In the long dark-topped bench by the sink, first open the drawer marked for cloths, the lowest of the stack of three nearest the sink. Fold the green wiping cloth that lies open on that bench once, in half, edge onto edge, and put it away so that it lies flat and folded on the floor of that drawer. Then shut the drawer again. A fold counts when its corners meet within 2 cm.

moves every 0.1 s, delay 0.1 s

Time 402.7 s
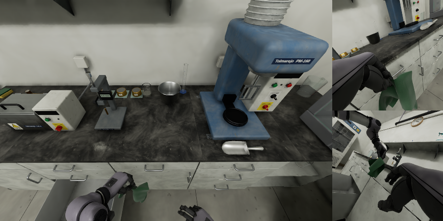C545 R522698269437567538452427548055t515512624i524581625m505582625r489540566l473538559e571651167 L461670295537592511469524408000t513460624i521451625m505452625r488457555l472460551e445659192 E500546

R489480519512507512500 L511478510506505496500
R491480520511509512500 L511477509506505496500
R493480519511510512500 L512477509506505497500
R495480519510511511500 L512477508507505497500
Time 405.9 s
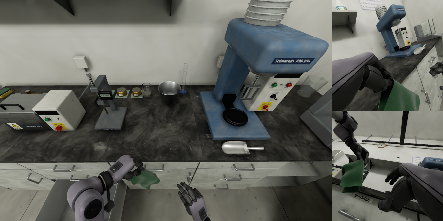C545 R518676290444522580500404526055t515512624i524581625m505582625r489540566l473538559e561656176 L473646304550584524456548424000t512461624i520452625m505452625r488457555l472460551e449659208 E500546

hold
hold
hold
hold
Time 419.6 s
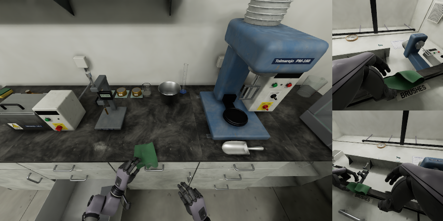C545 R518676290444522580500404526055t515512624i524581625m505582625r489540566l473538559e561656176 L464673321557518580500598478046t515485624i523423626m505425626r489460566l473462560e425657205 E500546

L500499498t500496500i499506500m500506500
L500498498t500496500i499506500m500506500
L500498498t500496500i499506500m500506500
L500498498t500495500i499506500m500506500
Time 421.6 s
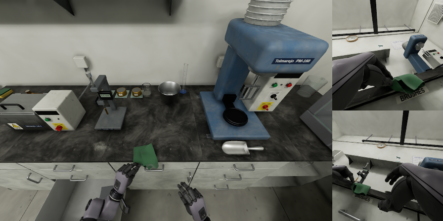C545 R518676290444522580500404526055t515512624i524581625m505582625r489540566l473538559e561656176 L464671317557518580500598478000t515458626i521450626m505452626r489460566l473462560e424657201 E500546

Lt507457473r500500497l500500497
Lr500500497l500500498
Lr500500497l500500498
Lr500500497l500500498
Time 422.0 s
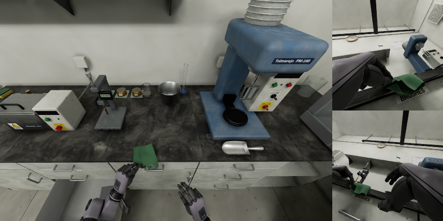C545 R518676290444522580500404526055t515512624i524581625m505582625r489540566l473538559e561656176 L464671317557518580500598478000t514455624i521449626m505455624r489460562l473462556e424657201 E500546

Lr500499497l500499498
Lr500499497l500499498
Ll500499498
Lr500499498l500499498
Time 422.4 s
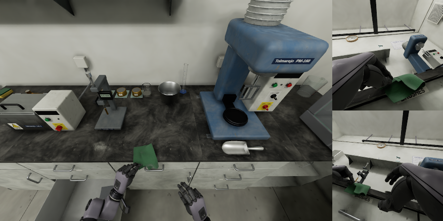C545 R518676290444522580500404526055t515512624i524581625m505582625r489540566l473538559e561656176 L464671317557518580500598478000t514455624i521449626m505455624r488459558l473461553e424657201 E500546

hold
Lr500499499l500499499
hold
hold
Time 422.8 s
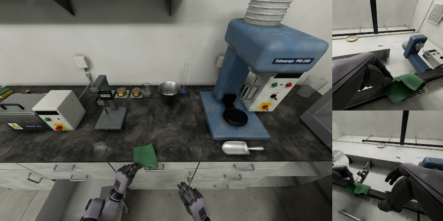C545 R518676290444522580500404526055t515512624i524581625m505582625r489540566l473538559e561656176 L464671317557518580500598478000t514455624i521449626m505455624r488458556l472460551e424657201 E500546

hold
hold
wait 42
L499492502
L499484504
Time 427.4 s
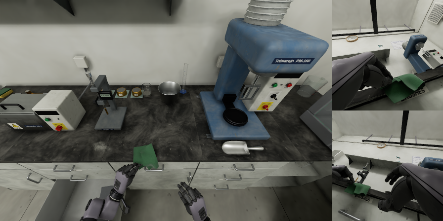C545 R518676290444522580500404526055t515512624i524581625m505582625r489540566l473538559e561656176 L464671317557518580500598478000t514455624i521449626m505455624r488457556l472460551e424657201 E500546

L499480504
L500483503
L500490502
Lt500502500i500501499m500496501
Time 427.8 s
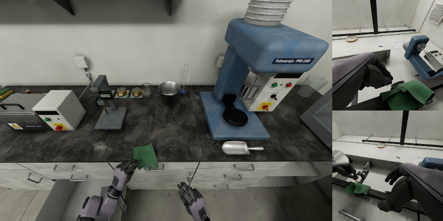C545 R518676290444522580500404526055t515512624i524581625m505582625r489540566l473538559e561656176 L464664318557518580500598478000t514455624i521449626m505455624r488457556l472460551e422657200 E500546

L500499500t500503500i500499500m500494502r500501504l500501503
Lt500502499i500499500m500494501r500502506l500502505
Lt501493496i500504498m500500499
Lt501490496i500506498m500502498r500499498l500499498
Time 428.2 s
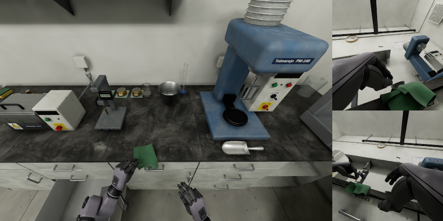C545 R518676290444522580500404526055t515512624i524581625m505582625r489540566l473538559e561656176 L464663319557518580500598478000t515458624i521447626m505451625r488459560l473461554e422657200 E500546

L500501499t501493497i500504498m500502499r500499497l500499497
L499501492503499500500t500506501i501492502m500490503r500500499l500500499
L498502483505499500500t499530503i502475503m500470504r500501505l500501504
L497505479506499500500t500544501i504459501m500460502r500502507l500501505
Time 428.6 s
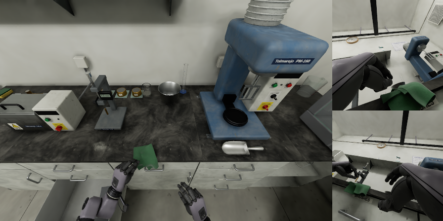C545 R518676290444522580500404526055t515512624i524581625m505582625r489540566l473538559e561656176 L463663316556516581500598481001t515460624i521443627m505445627r488459559l473461553e422657200 E500546

L498506481506498501500t500537499i503469499m500465498r500501505l500501505
L500509487506498501500i502481497r500500503
L502512492505499500500
L502514497505499500500m500498499
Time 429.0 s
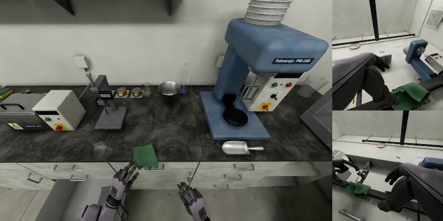C545 R518676290444522580500404526055t515512624i524581625m505582625r489540566l473538559e561656176 L463667309554510584499599489082t515502624i525406626m505404626r489460566l473462559e422656195 E500546

L503513500504499500500
L503513501503500500500t501499500m500501499
L503513501503500500500m500501500
L502512501503499500500
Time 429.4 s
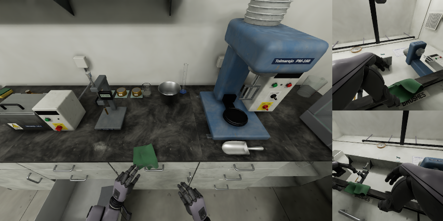C545 R518676290444522580500404526055t515512624i524581625m505582625r489540566l473538559e561656176 L464672309553505585500600495084t515503624i525404626m505404625r489460566l473462559e425658199 E500546

L502512500503499500500
L502507500
L501503500
hold
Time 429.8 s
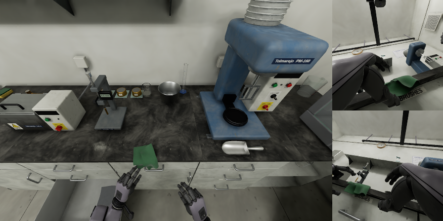C545 R518676290444522580500404526055t515512624i524581625m505582625r489540566l473538559e561656176 L465676309552501585500600498083t515502624i525404626m505404625r489460566l473462559e428658203 E500546

hold
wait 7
L501499509
L501499519
L502499525
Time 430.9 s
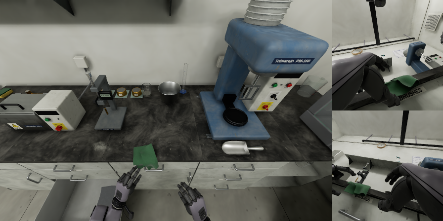C545 R518676290444522580500404526055t515512624i524581625m505582625r489540566l473538559e561656176 L465676310552502585500600498083t515502624i525404626m505404625r489460566l473462559e428658204 E500546

L502498523
L501494516
L500490509
L500487503500499500500
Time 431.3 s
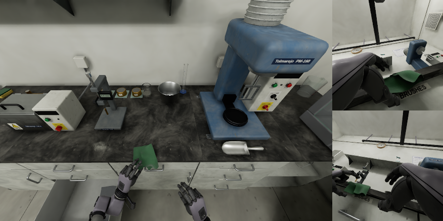C545 R518676290444522580500404526055t515512624i524581625m505582625r489540566l473538559e561656176 L465674319552502585500600498083t515502624i525404626m505404625r489460566l473462559e429658212 E500546

L500486500
L500486497
L500487496
L500488495
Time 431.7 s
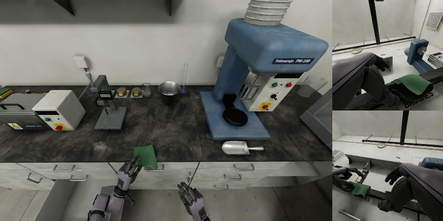C545 R518676290444522580500404526055t515512624i524581625m505582625r489540566l473538559e561656176 L465669320552502586500600498083t515502624i525404626m505404625r489460566l473462559e428658209 E500546

L500489495
L500490495
L500491495
L500494496
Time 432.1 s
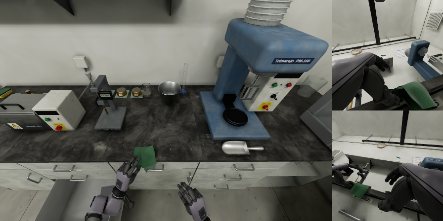C545 R518676290444522580500404526055t515512624i524581625m505582625r489540566l473538559e561656176 L465664318552502586500600498083t515502624i525404626m505404625r489460566l473462559e427658205 E500546

hold
hold
hold
hold
